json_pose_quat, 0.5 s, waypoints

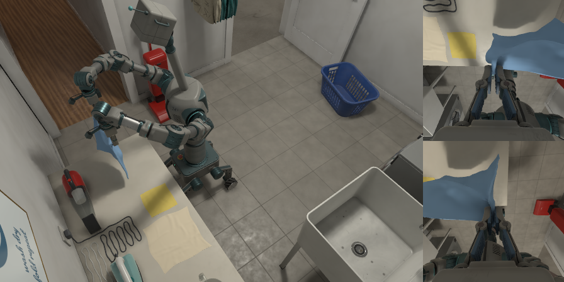R 522 -61 1153, -2 0 -100, 0 -100 0, 4. L 522 179 1155, 0 -1 -100, 1 -100 1, 5. Base. Camera 596 1156 2310, -32 -51 -80, -85 53 0
{"right": {"position": [0.522, -0.061, 1.153], "rotation": [0.002, -1.000, 0.000, 0.008], "gripper": 0.004}, "left": {"position": [0.522, 0.179, 1.155], "rotation": [0.003, 1.000, 0.005, -0.002], "gripper": 0.005}, "base": [0.000, 0.000, 0.000]}

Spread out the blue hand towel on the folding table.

{"right": {"position": [0.549, -0.060, 1.164], "rotation": [0.000, -1.000, -0.001, 0.003], "gripper": 0.000}, "left": {"position": [0.548, 0.180, 1.165], "rotation": [0.001, 1.000, 0.005, 0.003], "gripper": 0.007}, "base": [0.001, 0.000, 0.000]}
